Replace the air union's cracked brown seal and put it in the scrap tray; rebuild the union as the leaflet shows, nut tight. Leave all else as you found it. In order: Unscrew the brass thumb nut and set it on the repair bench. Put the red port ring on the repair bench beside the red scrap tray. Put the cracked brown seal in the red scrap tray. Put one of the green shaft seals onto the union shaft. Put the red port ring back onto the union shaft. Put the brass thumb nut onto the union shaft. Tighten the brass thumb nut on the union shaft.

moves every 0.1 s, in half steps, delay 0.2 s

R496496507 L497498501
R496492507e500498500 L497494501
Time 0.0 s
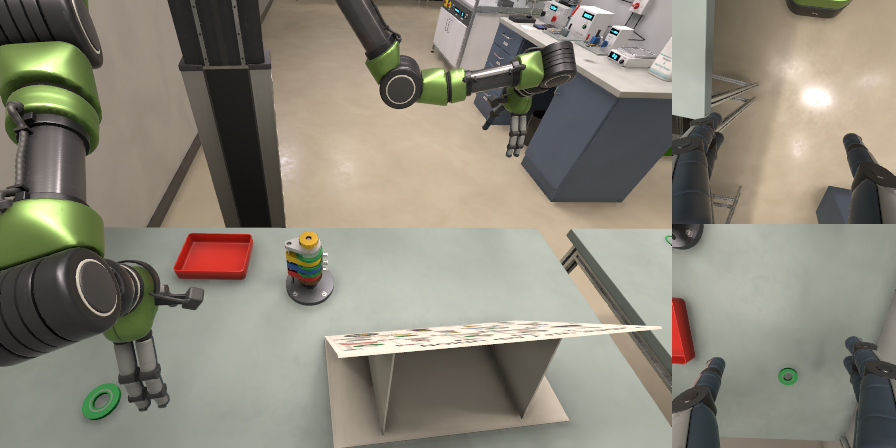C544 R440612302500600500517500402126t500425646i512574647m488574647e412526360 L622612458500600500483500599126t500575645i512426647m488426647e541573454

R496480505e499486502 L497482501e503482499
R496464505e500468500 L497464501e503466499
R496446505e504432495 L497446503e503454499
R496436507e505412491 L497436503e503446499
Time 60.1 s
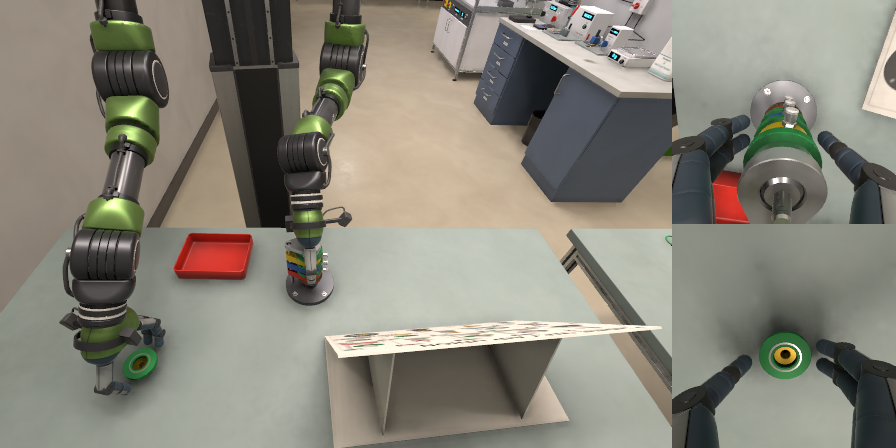C544 R414649310500600500518500598070t500456646i512543646m488543647e405559406 L490636359500600500512500401070t500544646i512457647m488457647e506566460

Lt500495500i500505500m500505500
Lt500495500i500505500m500505500
L499498502t500495500i500505500m500505500
Lt500495500i500505500m500505500
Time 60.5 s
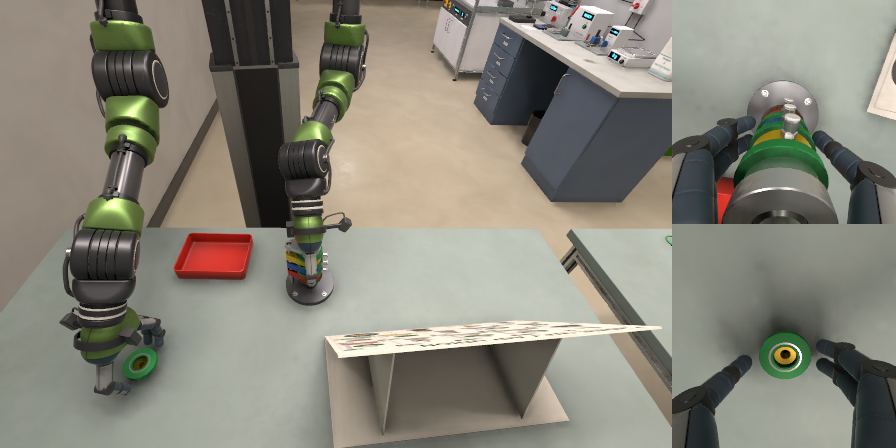C544 R414649310500600500518500598070t500456646i512543646m488543647e405559406 L490637359500600500512500401058t500538646i512463647m488463647e506566459

Lt500495500i500505500m500500499
Lt500498500i500502500m500502500
Lt500492498i500506499m500507499
L499492502t500486496i500511497m500512498
L499482502t500485496i500513497m500513498
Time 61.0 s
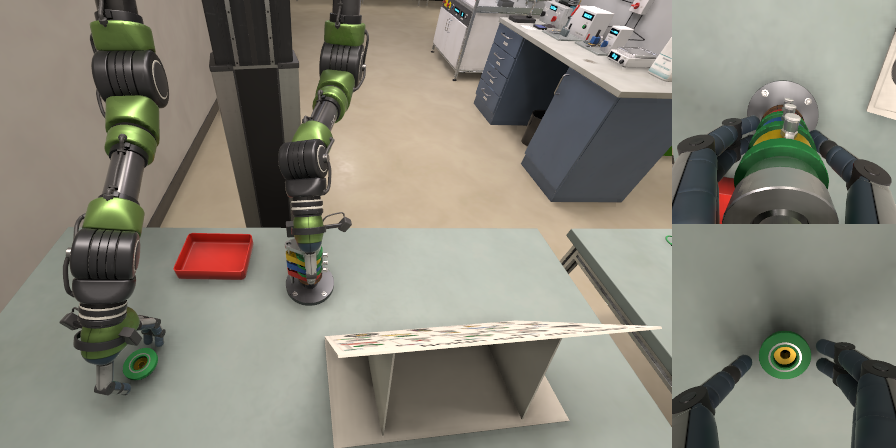C544 R414649310500600500518500598070t500456646i512543646m488543647e405559406 L490637359500600500512500401052t500534646i512466647m488465647e506566459

L499470502t500484496i500513497m500514497
L499462502
L499464502
L499474502
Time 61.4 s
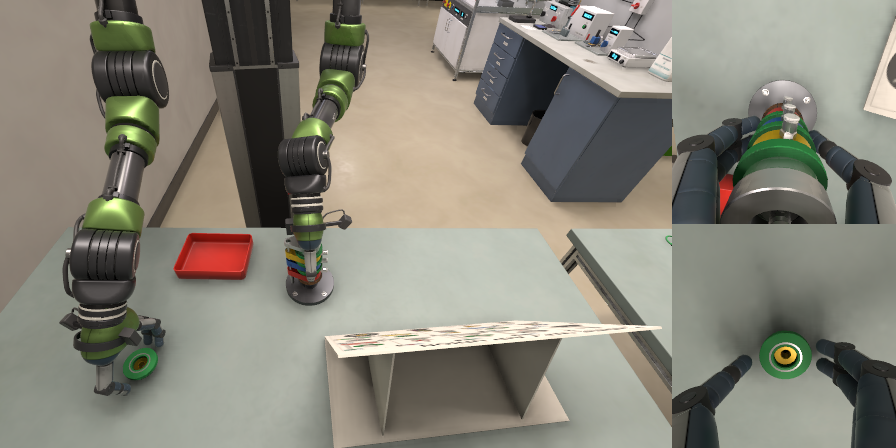C544 R414649310500600500518500598070t500456646i512543646m488543647e405559407 L490634359500600500512500401050t500533645i512467646m488466646e506566460

hold
hold
hold
L499482502
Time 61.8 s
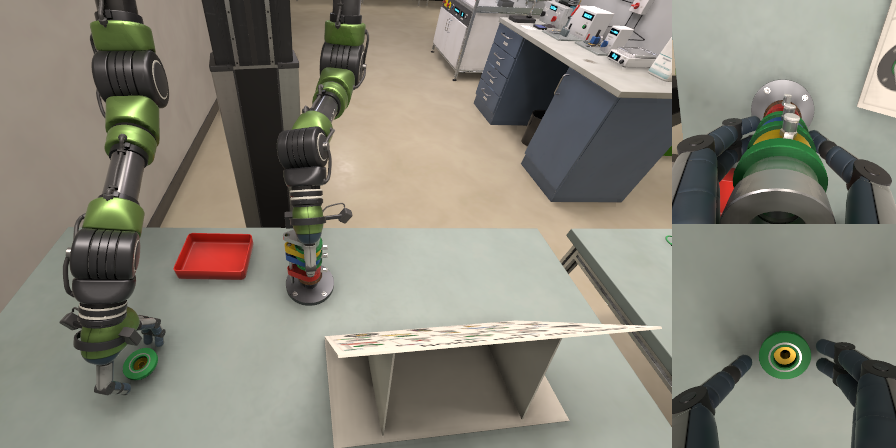C544 R414649310500600500518500598070t500456646i512543646m488543647e405559407 L490631359500600500512500401049t500533645i512467646m488466646e506566460

L499466504
L499448504
L499436502
L499428502
L499428502
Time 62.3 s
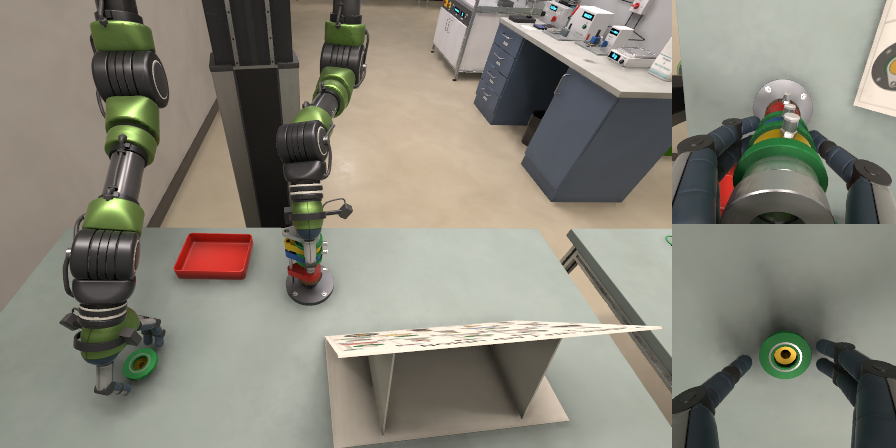C544 R414649310500600500518500598070t500456646i512543646m488543647e405559407 L490626359500600500512500401049t500533645i512467646m488466646e506567461

L499436502
L499448502
L501466503
hold
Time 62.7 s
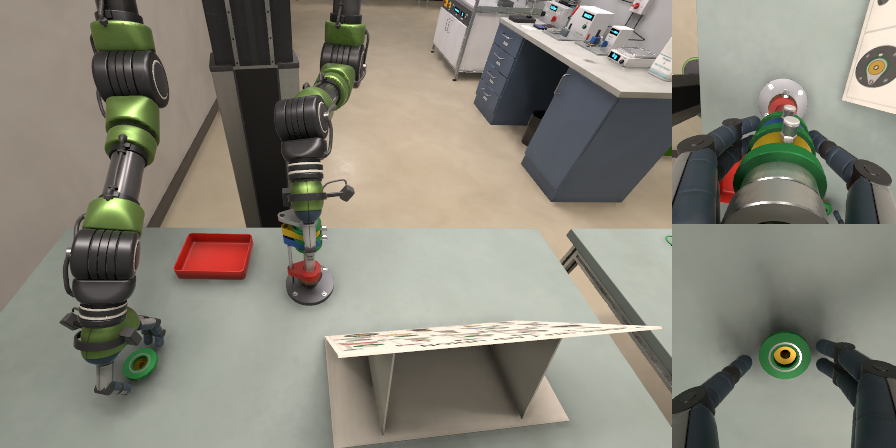C544 R414649310500600500518500598070t500456646i512543646m488543647e405559407 L490615359500600500512500401049t500533645i512467646m488466646e506566460

hold
hold
hold
L502484501
